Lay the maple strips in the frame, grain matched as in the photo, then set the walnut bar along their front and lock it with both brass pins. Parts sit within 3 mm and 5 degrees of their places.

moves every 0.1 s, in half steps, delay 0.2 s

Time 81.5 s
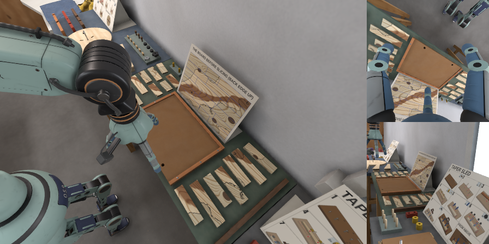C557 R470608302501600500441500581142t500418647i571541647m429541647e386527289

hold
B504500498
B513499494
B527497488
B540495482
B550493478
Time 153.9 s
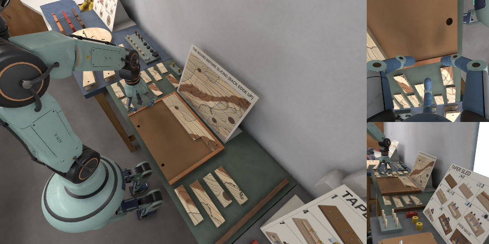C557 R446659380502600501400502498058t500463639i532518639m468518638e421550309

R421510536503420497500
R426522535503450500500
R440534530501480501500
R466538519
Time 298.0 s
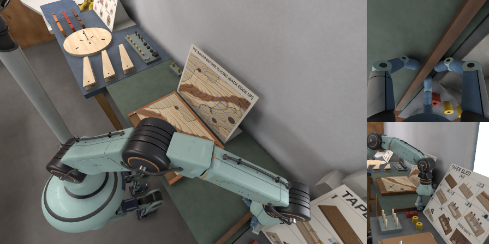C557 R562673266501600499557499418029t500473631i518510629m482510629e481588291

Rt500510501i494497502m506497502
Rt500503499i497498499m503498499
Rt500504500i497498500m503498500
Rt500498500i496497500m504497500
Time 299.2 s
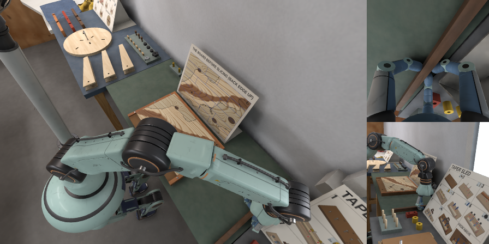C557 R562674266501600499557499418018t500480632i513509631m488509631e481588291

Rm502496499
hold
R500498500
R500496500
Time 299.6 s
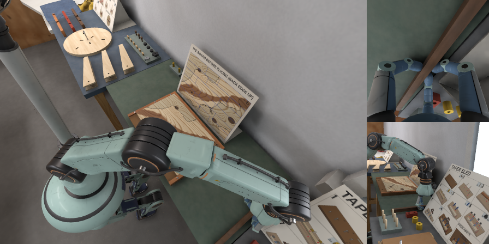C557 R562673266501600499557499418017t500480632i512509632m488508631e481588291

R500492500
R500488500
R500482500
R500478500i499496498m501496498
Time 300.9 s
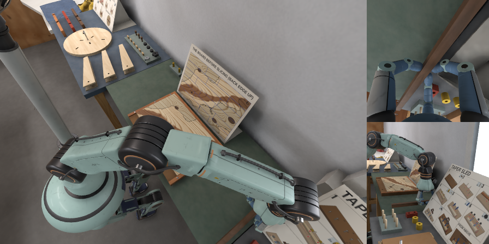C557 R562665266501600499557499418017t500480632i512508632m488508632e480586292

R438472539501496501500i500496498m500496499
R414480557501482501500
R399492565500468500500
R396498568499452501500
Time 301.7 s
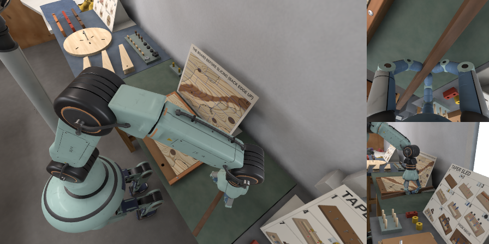C557 R531660287501600499585498447017t500480632i512508631m488508632e450560307

R398498570498436504500
R396498571500434503500
R396498571500434503500
R398498570500436503500
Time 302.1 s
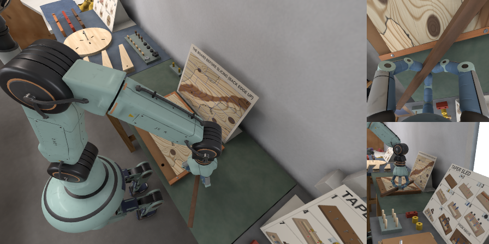C557 R508660302501600497600499492017t500480632i512508631m488508632e430552312

R398498570500436503500
R394498571501442501500t500505497i500496500
R395500570501454501500
R405504563503472503500t500504498i497497498m503497497
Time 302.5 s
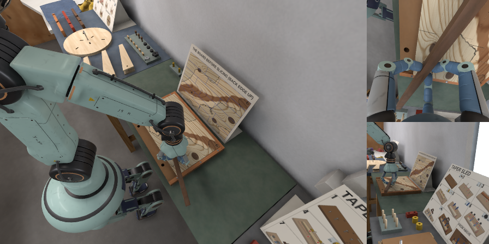C557 R486660317502600497592499539017t500480632i513508631m488508632e410549310

R422508552501486504500
R445512535
R470514520501500501500
R490510510
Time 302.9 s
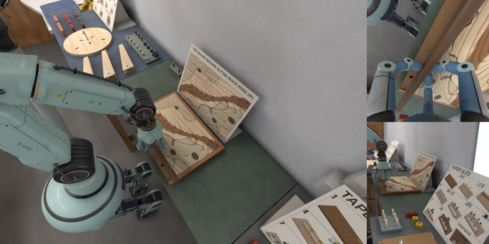C557 R466662330502600497583499555017t500480632i512508631m488508631e400549301

hold
R501500501501500501500
hold
hold
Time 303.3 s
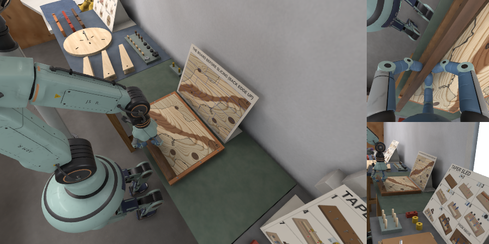C557 R464663331502600498584499555017t500480632i512508631m488508631e401549301

R499506499
R497514497501502501500
R497518497
R499516499
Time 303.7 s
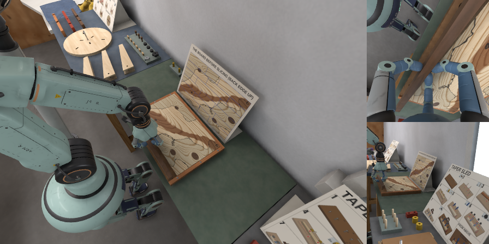C557 R464664331502600498584499555017t500480632i512508631m488508631e401549302

R500512500
R500510500
R498506504503500500500
R497502506
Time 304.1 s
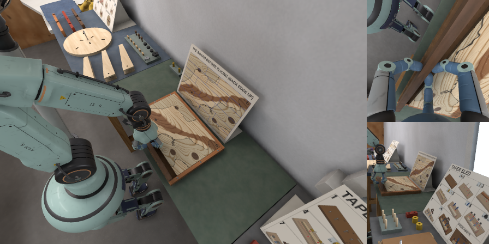C557 R464668331501600499584500554017t500480632i512508631m488508631e404549303

R496500504
R496502504
R497504503501500501500
R500504500503500503500
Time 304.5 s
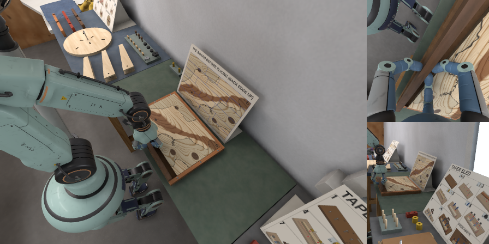C557 R463668332501600500584499554017t500480632i512508631m488508631e404549302

hold
hold
hold
Rt500502499i499499499m501498499
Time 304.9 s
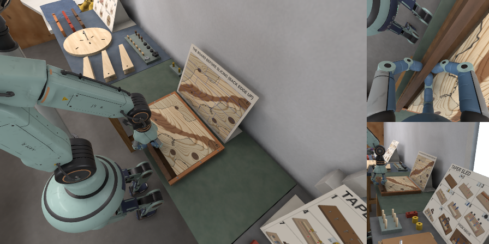C557 R463669332500600501584499554016t500480632i511508631m489508631e404549303

R500498500501500499500t500500499i499500500m500499500
R500494500502500496500t500498500i502501500m498501500
R500492500503500494500t500496500i504502500m496502500
R501494501504498493500t500490500i513506501m488506501
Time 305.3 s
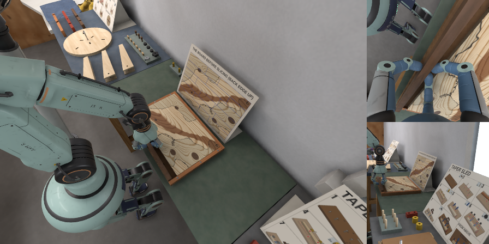C557 R463668332501600502584498554017t500479632i511509631m488509631e403549303

R503496503504498493500t500490501m488506501
R507498504506500494500t500496500m491504501
R510500507504500496500
R513500507502500496500m498500501
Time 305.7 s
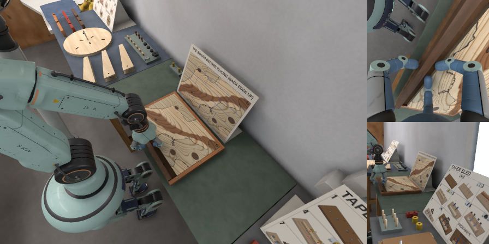C557 R464667333507600506583491555041t500470633i523515632m477514632e400549301

R514500509502500496500i501500500
R521502513503500497500
R524502516503500497500
R517500512
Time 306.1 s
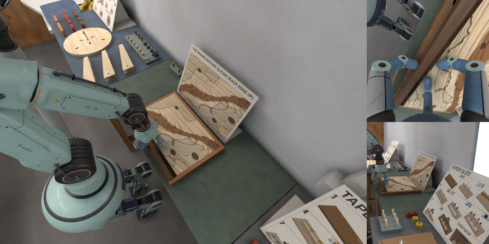C557 R467667335509599507583489555041t500471632i524515632m476514632e402549302

hold
R499496499
R494490497t500502500
R494482497499500501500
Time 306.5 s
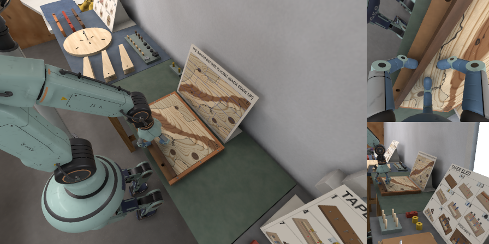C557 R469666336510599508583488554042t500471633i524515632m475514633e403549303

R497476500497500503500t500501500
R498474516
R496478534
R496486565
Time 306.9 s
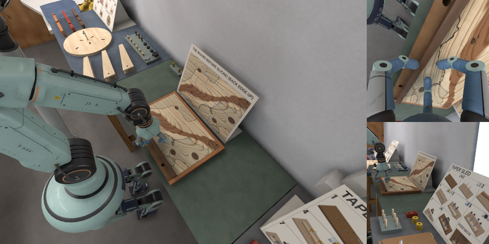C557 R468661338509599506583489555041t500472633i524515632m475514633e400549301

R492494593
R492498613499500501500
R490500623
R488502627
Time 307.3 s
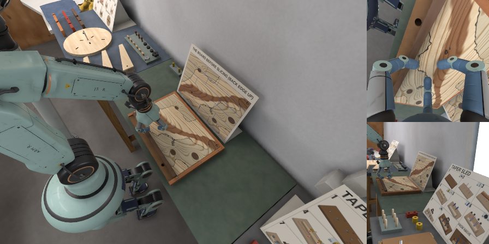C557 R467660355508600505583490555041t500472633i524515632m475514633e411549301

R487502626501498501500
R487500626501498504500
R490500626
R494502627
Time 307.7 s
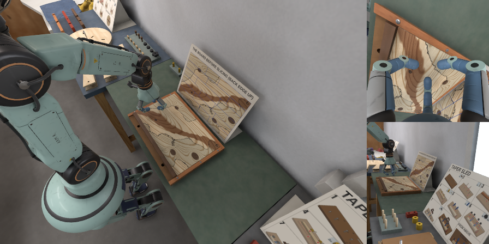C557 R464660382507600504583492555041t500472633i524515632m475514633e424551315

R498502626501500501500
R508500625500500503500
R522500622500500503500
R541502618
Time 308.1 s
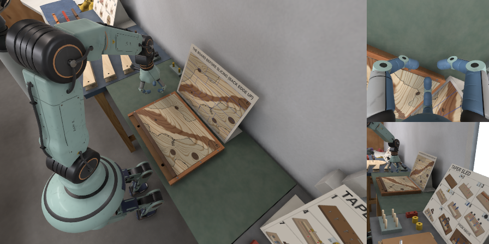C557 R463660409505600503583494555041t500472633i524515632m475514633e432558335

R560502609501500501500
R581500594
R594502579501500501500
R595504565
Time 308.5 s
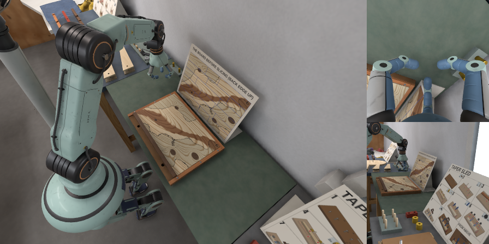C557 R475660432504600502583496555041t500472633i524515632m475514633e440571355

R581506553
R557508537501500499500
R533510521
R515506507
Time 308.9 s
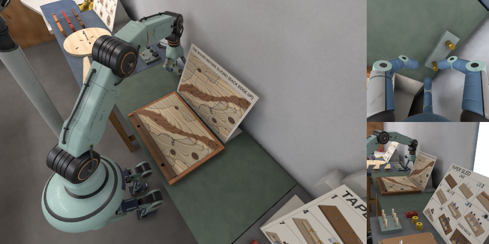C557 R492661444503600502583496555041t500472633i524515632m475514633e448588367

hold
hold
hold
hold
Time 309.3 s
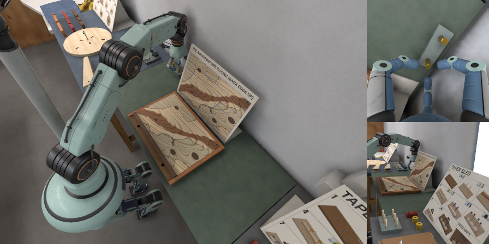C557 R494662445503600503583496555041t500472633i524515632m475514633e449590368

R500508500t500505500i496497500m504498500
R500514500
R500518500m505498500
R500516500t500503500i496497500m504497500
R500514500i496498500m504498500
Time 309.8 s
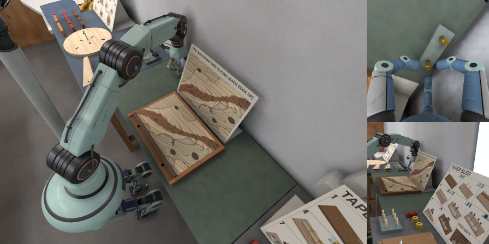C557 R494664445503600503583496555033t500476633i522513632m478512633e449590368

R500510500t500503500
Rt500500499i497499499m503498498
Rt500506496i491495494m510494494
Rt500501499i497498498m503498498
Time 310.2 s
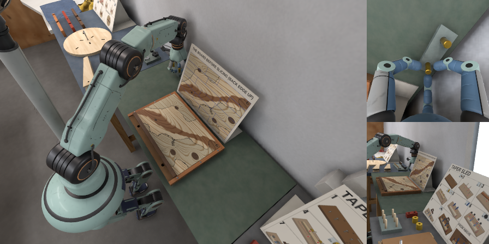C557 R494666445503600503583496555026t500479633i518510632m482510633e450590368

Rt500506498i493496496m507496496
Rt500502503i500499504m501500504
Rt500503502
Rt500502502i499500504m501500504
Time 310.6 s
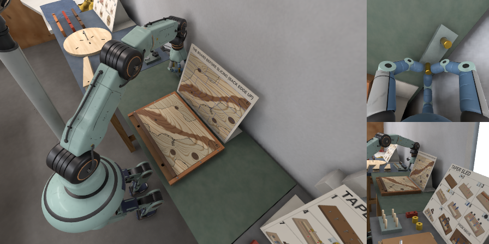C557 R494666445503600503583496555014t500483630i512507629m489506629e450590368

Rt500504500i497498501m503498501
Rt500505500i495498500m504497500
Rt500505500i497499499m502498499
Rt500501499i497498498m503498498
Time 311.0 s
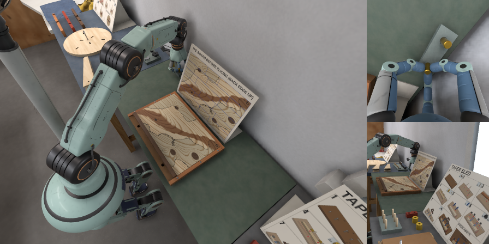C557 R494666445503600503583496555010t500486633i511506633m490506633e450590368

Rt500502497i495496495m506497495
Rt500503497i494496495m506496495
hold
Rt500503498
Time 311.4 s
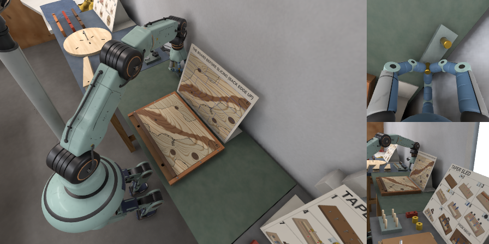C557 R494666445503600503583496555008t500487632i510506633m491506633e450590368

Ri495497497
hold
R500498500
R500494500
R500490500
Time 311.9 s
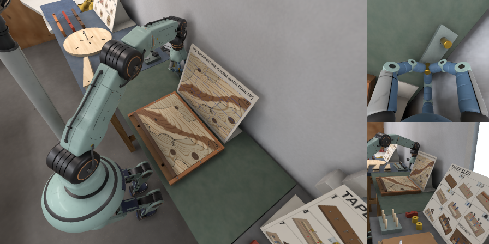C557 R494666445503600503583496555008t500487632i510506633m491505632e450590368

R500488500
R500484500
R500480500
R500478500
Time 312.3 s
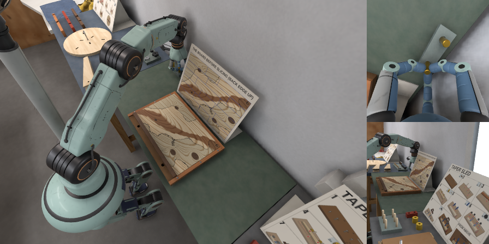C557 R494664445503600503583496555008t500487632i510506633m491505632e449590368

R500478500
R500486500
hold
hold
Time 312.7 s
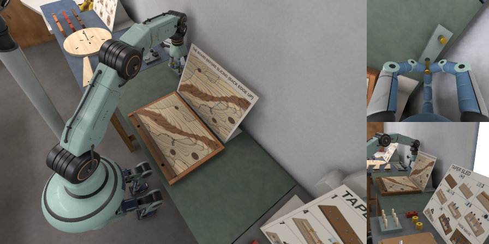C557 R494660445503600503583496555008t500487632i510506633m491505632e449589368

R496488493
R488478481
R469476453
R449482427
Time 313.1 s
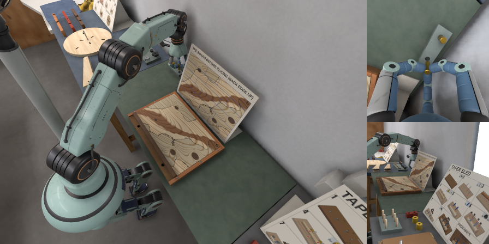C557 R493658444503600503583496555008t500487632i510506633m491505632e448586366

R436490406
R429496394
R432500388
R439500384
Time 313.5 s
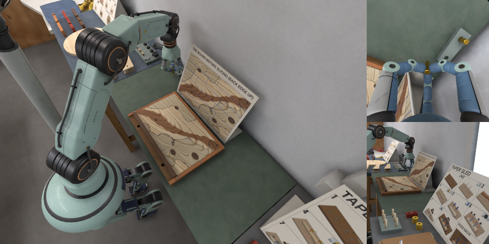C557 R480655425504600504583495555008t500487632i510506633m491505632e440567348

R451500379m505498497
R465500373
R479500368
R491500365
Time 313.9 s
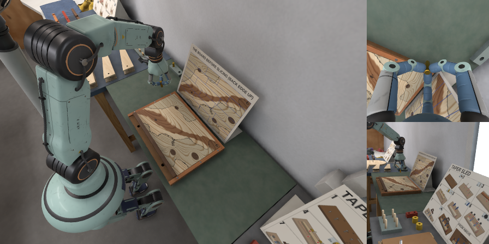C557 R470655402504600504583495555008t500487632i510506633m491505632e430555326

R503500367
R512500367
R518500365
R520498365
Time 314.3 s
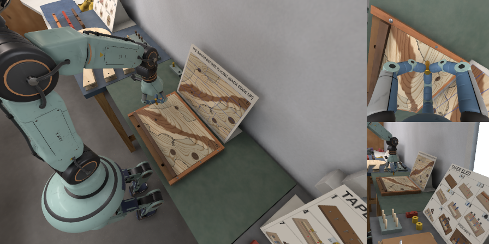C557 R469655370504600504583495555008t500487632i510506633m491505632e419550308

R522498366
R522498369496500501500
R520498368
R522498366
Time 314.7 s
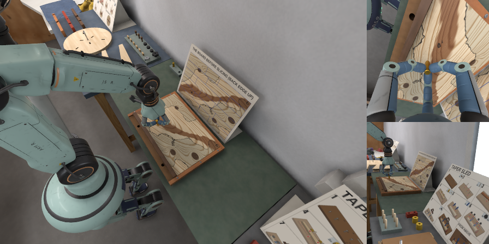C557 R473655344503600504583495555008t500487632i510505633m491505632e405549303

R520500376
R518504394
R513508427
R508510456
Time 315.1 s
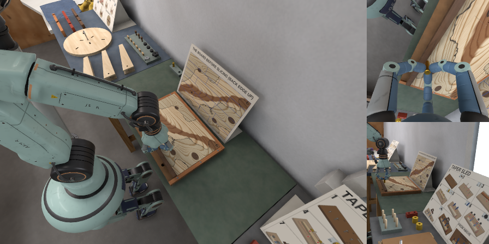C557 R476656317503600504583495555008t500487632i510505633m491505633e400549310

R505506479
R504502493
hold
hold
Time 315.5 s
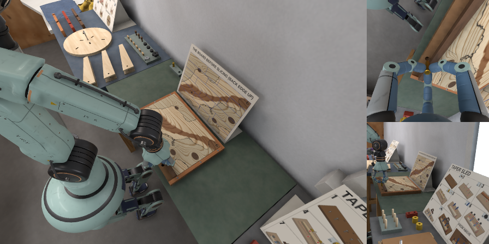C557 R478657309503600502583496555008t500487632i510505633m491505633e402549312

hold
R503506500499502501500
R504516502498502504500
R504520502498500504500
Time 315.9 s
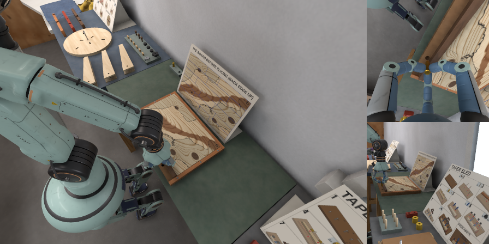C557 R478657309503600502583496555008t500487632i510505633m491505633e403549312

R501518499
R499514499
R500510500
R500510500
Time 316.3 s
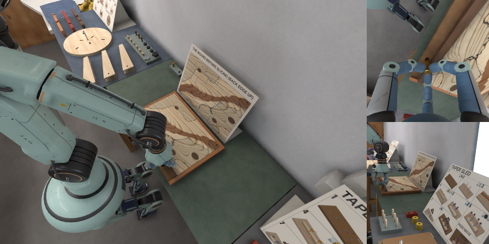C557 R479662309501600501584499555008t500487632i510505633m491505633e407549312

R500510500
R500508500
R499506501
R499504501
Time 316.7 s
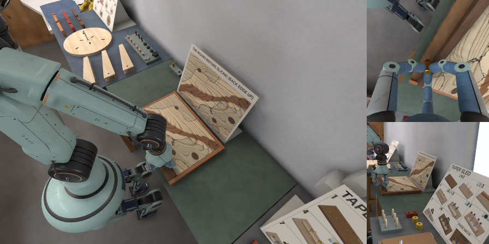C557 R479663309501600501584499555008t500487632i510505633m491505633e408549312

hold
hold
Ri496498498m504499498
Rt500501499i499499499m501499499
Rt500499500i501500500m499500500
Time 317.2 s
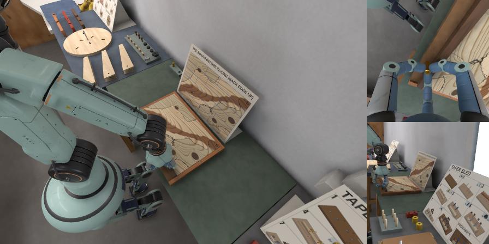C557 R478664309501600501584499555008t500487632i510505633m491505633e409549312

Rt500496500i503502500m497501500
Rt500495500i504503500m496503500
Rt500483501i515509499m484510499
Rt500487502i513508500m486508500
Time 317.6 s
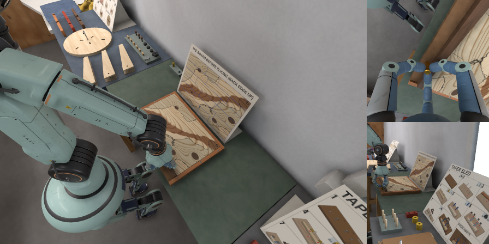C557 R478664309501600501584499555014t500483632i513507633m488507633e409549312

R500502500t500491501i510506500m490506500
Rt500499499
hold
hold
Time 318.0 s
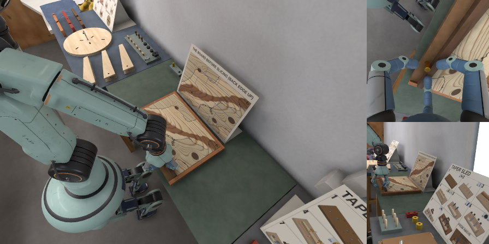C557 R478664309501600501584499555041t500471634i525514633m476514633e409549312

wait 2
R500498500
R500496500
R500494500
R500490500
R500486500
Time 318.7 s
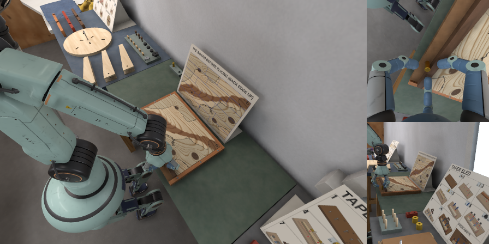C557 R478664309501600501584499555041t500472632i525515633m476514633e408549312

R500484503
R498486518
R496490540
R494494569
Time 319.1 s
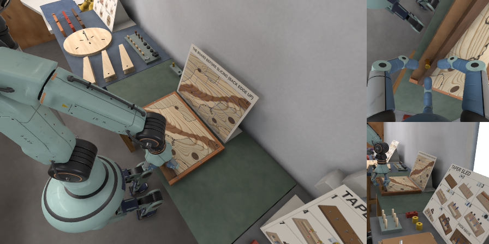C557 R478661309501600501584499555041t500472632i525515633m476514633e406549312

R491496595
R489500613
R487502620
R486504627
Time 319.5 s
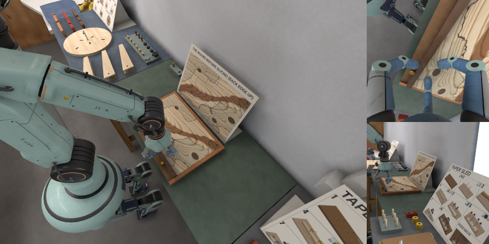C557 R477660326501600500584499555041t500472632i525515633m476514633e407549307

R486504627504500499500
R487502628
R487502626
R488502627
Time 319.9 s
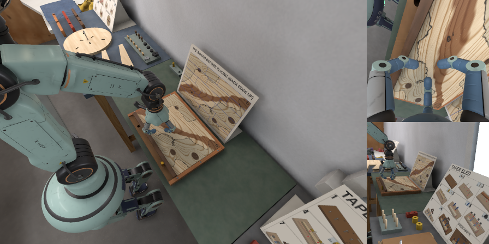C557 R474660353502600501584498555041t500472632i525515633m476514633e418549308

R488502627503498500500
R491500624504498499500
R494500627
R501502626
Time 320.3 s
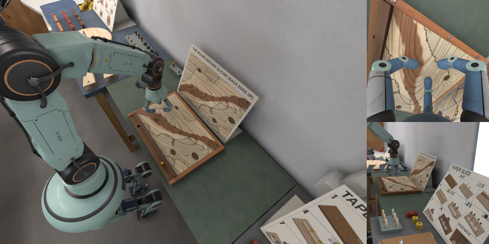C557 R471660383503600501583497555041t500472632i525515633m476514633e428553320

R507502626
R514500625
R520500625
R527502621
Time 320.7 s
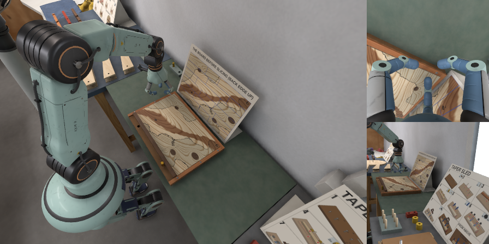C557 R471660407502600502583497555041t500472632i525515633m476514633e436561338

R532502621503500497500
R537502623
R538502618
R537504606
